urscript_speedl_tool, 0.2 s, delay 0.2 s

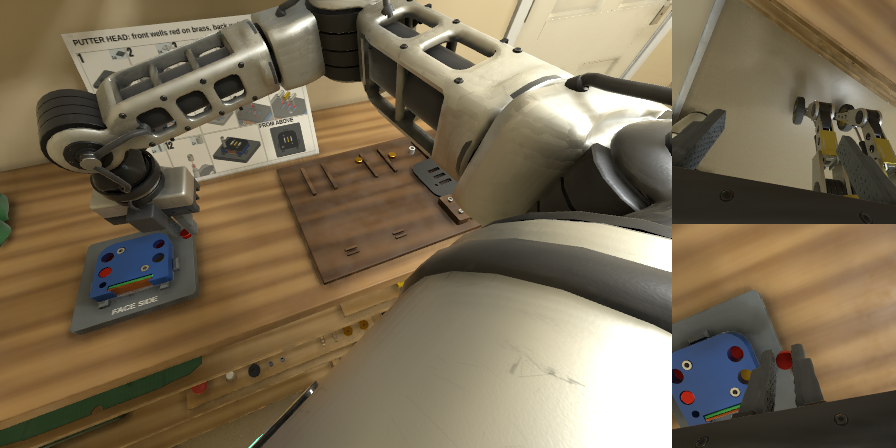R -252 355 279, -4 98 21, 98 -1 21, 16. L -434 207 -117, 0 100 0, 77 0 64, 110. Base. Head -44 51. Camera 431, 0 78 63, 100 0 0

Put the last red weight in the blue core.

speedl(in_tool([-0.031, -0.066, 0.040, 0.00, 0.00, 0.00]), a=5) # right
rq_move(254) # right
speedl(in_tool([0.000, 0.000, 0.000, 0.00, 0.00, 0.00]), a=5) # left
rq_move(0) # left
set_base([0.000, 0.000, 0.00])
set_head([0.00, 0.00])
